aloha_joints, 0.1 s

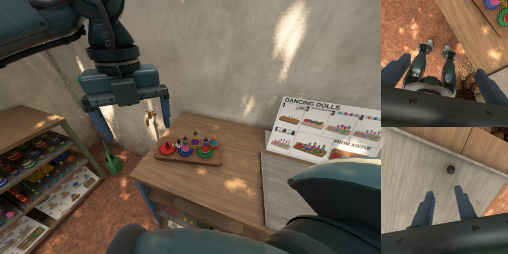R joints 65 131 -109 78 118 -59 34, -30 -717 105, 0 0 -100, -99 16 0, 35. L joints 110 12 -75 97 -67 106 -89, 352 -14 377, 0 0 -100, 0 -100 0, 110. Torso joints 471. Base. Camera 108 -33 551, 72 -30 -62, -39 -92 0
[1.919, 0.204, -1.306, 1.686, -1.178, 1.846, -1.558, 1.00, 1.127, 2.291, -1.899, 1.353, 2.067, -1.026, 0.602, 0.32, 0.471, 0.000, 0.000, 0.000]

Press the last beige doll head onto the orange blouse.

[1.920, 0.202, -1.307, 1.684, -1.178, 1.846, -1.558, 1.00, 1.206, 2.257, -1.994, 1.258, 2.075, -1.008, 0.534, 0.32, 0.471, 0.000, 0.000, 0.000]
